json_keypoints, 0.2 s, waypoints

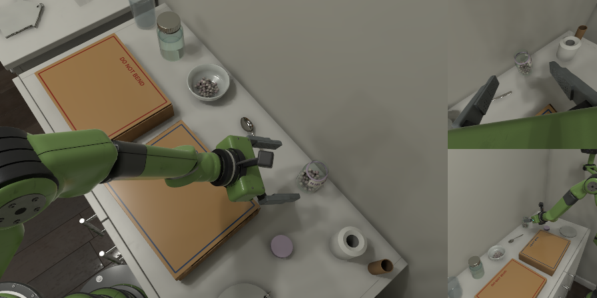R 351 -452 132, 30 -77 -56, -93 -36 0, 104. Camera 90 -343 758, 42 2 -91, 13 -99 4
{"arm": {"points": [315.3, -358.8, 199.3, 409.0, -429.2, 132.2, 293.5, -473.9, 132.0]}}

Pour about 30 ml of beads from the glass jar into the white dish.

{"done": true}
